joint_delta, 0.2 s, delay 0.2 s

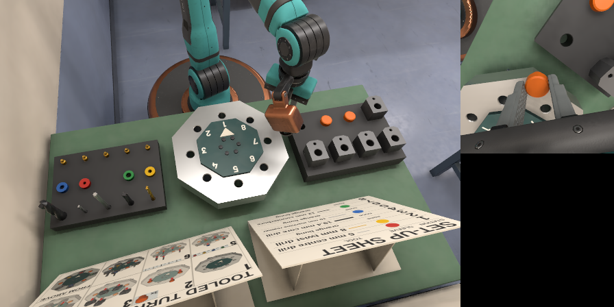R joints -29 -17 119 0 78 59, 427 207 128, 0 1 -100, 50 87 1, 30. Camera 905 34 777, -47 4 -88, 3 100 3

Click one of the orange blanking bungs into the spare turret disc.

R598470525495507403470
